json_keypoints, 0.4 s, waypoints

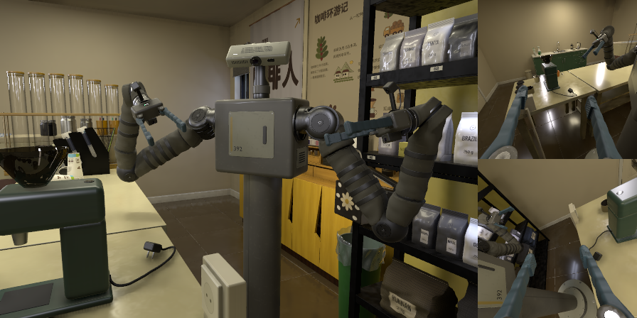R 345 -167 339, 25 82 -52, 80 -48 -36, 96. L 268 337 345, 58 -79 -18, -81 -53 -26, 124. Camera 1077 511 386, -86 -49 -13, -50 87 0
{"right": {"points": [314.0, -265.1, 401.3, 298.1, -139.5, 360.1, 391.1, -194.4, 318.9]}, "left": {"points": [198.5, 432.4, 366.7, 209.9, 298.9, 326.2, 326.2, 375.3, 363.2]}}

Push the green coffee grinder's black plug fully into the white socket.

{"right": {"points": [351.5, -210.1, 347.1, 354.7, -99.0, 277.9, 414.6, -174.9, 237.9]}, "left": {"points": [198.5, 432.5, 366.6, 209.9, 299.0, 326.2, 326.2, 375.4, 363.1]}}
